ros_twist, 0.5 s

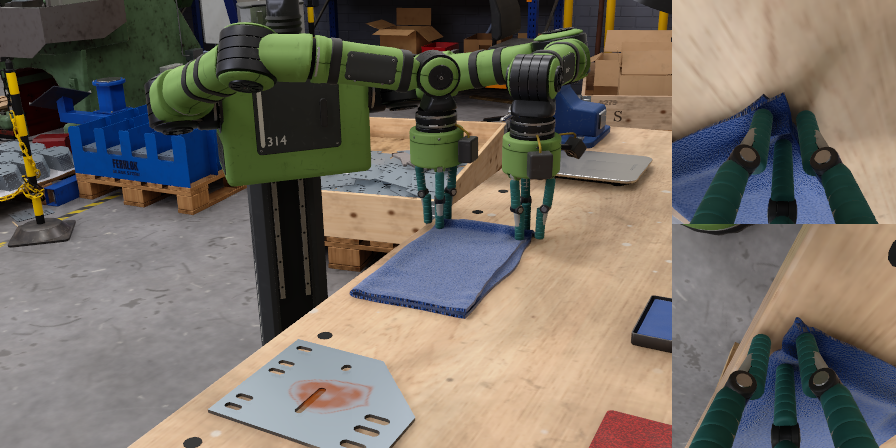R 387 170 898, 1 1 -100, -29 96 1, 22. L 487 277 899, 0 0 -100, 68 73 0, 21. Camera 1522 -245 1342, -92 20 -35, 23 97 -5

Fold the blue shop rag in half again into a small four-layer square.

right_twist: {linear: {x: 0.011, y: -0.003, z: -0.001}, angular: {x: -0.01, y: 0.00, z: 0.00}}
right_gripper: {position: 0.016}
left_twist: {linear: {x: 0.003, y: -0.011, z: 0.001}, angular: {x: 0.00, y: 0.00, z: 0.00}}
left_gripper: {position: 0.014}
